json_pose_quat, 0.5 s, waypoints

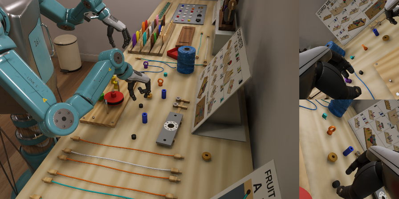R 480 -89 55, 0 0 -100, 98 20 0, 19, tips 15 23 124, 16 70 126, 6 44 74. L 425 188 163, 0 -1 -100, -96 29 0, 32, tips 15 -23 124, 22 -70 125, 4 -71 125. Base. Camera 376 -909 643, 14 79 -59, 98 -18 -1
{"right": {"position": [0.480, -0.089, 0.055], "rotation": [0.002, -0.633, -0.774, 0.001], "gripper": 0.019, "thumb": [0.015, 0.023, 0.124], "index": [0.016, 0.070, 0.126], "middle": [0.006, 0.044, 0.074]}, "left": {"position": [0.425, 0.188, 0.163], "rotation": [0.001, 0.594, -0.805, 0.003], "gripper": 0.032, "thumb": [0.015, -0.023, 0.124], "index": [0.022, -0.070, 0.125], "middle": [0.004, -0.071, 0.125]}, "base": [0.000, 0.000, 0.000]}

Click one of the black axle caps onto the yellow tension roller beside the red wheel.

{"right": {"position": [0.481, -0.089, 0.041], "rotation": [0.001, -0.633, -0.774, 0.000], "gripper": 0.017, "thumb": [0.015, 0.024, 0.124], "index": [0.016, 0.069, 0.125]}, "left": {"position": [0.426, 0.188, 0.163], "rotation": [-0.003, 0.594, -0.804, 0.001]}}
